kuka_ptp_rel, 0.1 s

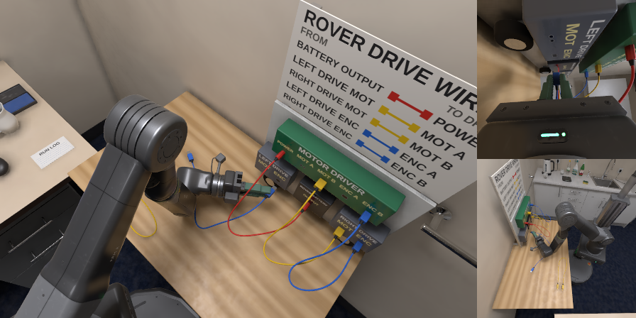R joints 60 65 101 -114 84 77, 188 -572 110, -58 -82 -1, 0 -1 100, 13. Torso joints 452. Camera -67 -296 843, 45 -30 -84, -47 -88 6

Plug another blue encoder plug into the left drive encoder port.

PTP_REL {A1 0.01, A2 0.15, A3 -0.24, A4 -0.29, A5 0.12, A6 0.02}
GRIP(0.0)
